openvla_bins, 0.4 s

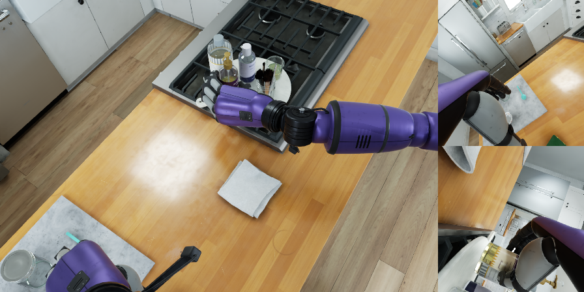R 33 -195 1172, -13 -63 76, -98 18 -2, 57, tips 28 38 218, 37 122 219, 7 121 219, -22 120 212, -48 119 191. L -204 292 722, 9 52 85, 82 45 -36, 168, tips 26 18 216, 37 -182 218, 7 -183 219, -22 -184 213, -49 -181 180. Camera 1060, -9 -52 -85

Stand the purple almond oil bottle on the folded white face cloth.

136 164 91 128 128 128 64 128 128 128 128 128 128 128 128 128 128 128 128 128 128 128 128 128 128 128 128 128 255 128 128 128 128 128 128 128 128 128 128 128 128 128 128 128
